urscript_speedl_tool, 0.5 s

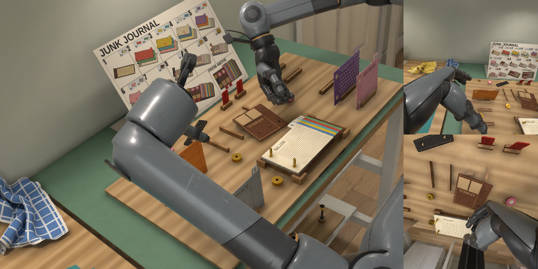R 105 665 987, 32 23 -92, -1 97 24, 14, tips 17 32 123, 25 62 124, 6 62 124, -14 62 121. L -122 494 649, 34 79 51, 90 -12 -41, 96, tips 17 13 122, 29 -106 123, 6 -107 125, -18 -107 121. Base. Camera 1581, -9 61 79, 99 14 0

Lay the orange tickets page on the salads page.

speedl(in_tool([0.042, -0.094, -0.016, -0.41, 0.04, -0.28]), a=5) # right
rq_move(197) # right
set_thumb([0.000, -0.004, 0.000]) # right
set_index([0.000, 0.004, 0.000]) # right
set_middle([0.000, 0.005, 0.000]) # right
set_ring([0.000, 0.006, 0.000]) # right
speedl(in_tool([0.000, 0.000, 0.000, 0.00, 0.00, 0.00]), a=5) # left
rq_move(0) # left
set_thumb([0.000, 0.000, 0.000]) # left
set_index([0.000, 0.000, 0.000]) # left
set_middle([0.000, 0.000, 0.000]) # left
set_ring([0.000, 0.000, 0.000]) # left
set_base([0.000, 0.000, 0.000])
